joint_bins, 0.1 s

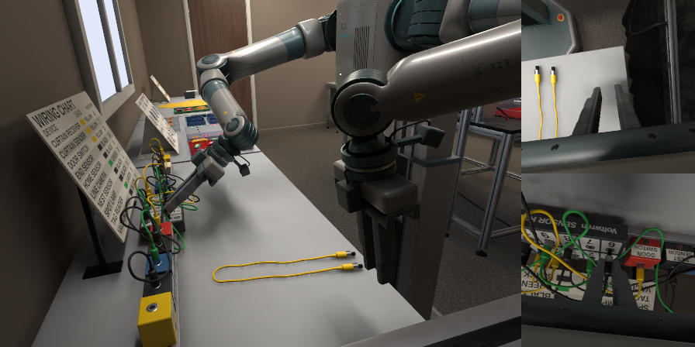R joints 78 4 -113 97 24 -83 112, 677 76 93, 77 0 -64, 0 100 0, 13. L joints 101 86 -121 123 86 -81 36, 361 498 128, -17 0 -99, 0 100 0, 24. Torso joints 799. Base. Camera 624 841 447, -22 -90 -36, -96 26 -6

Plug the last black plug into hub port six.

127 128 127 127 127 129 128 0 128 128 128 128 128 128 128 49 128 128 128 128
